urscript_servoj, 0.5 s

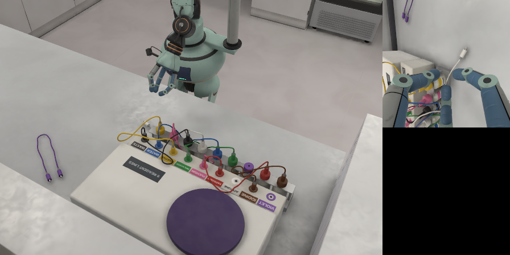R joints -30 9 128 -79 27 -54, 463 151 156, 62 -11 -77, -68 41 -61, 24, tips 0 -20 146, 17 10 146, -17 10 147. Torso joints 298. Base. Camera 1342 798 1027, -62 -35 -70, -50 87 1
servoj([-0.5241, 0.1528, 2.2291, -1.3855, 0.4769, -0.9414])
rq_move(212)
set_thumb([0.000, -0.020, 0.146])
set_index([0.017, 0.010, 0.146])
set_middle([-0.017, 0.010, 0.147])
set_torso([0.298])
set_base([0.000, 0.000, 0.0000])

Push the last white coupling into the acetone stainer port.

servoj([-0.4361, 0.4241, 2.0495, -1.4482, 0.4253, -1.1236])
set_base([0.000, 0.000, -0.0001])
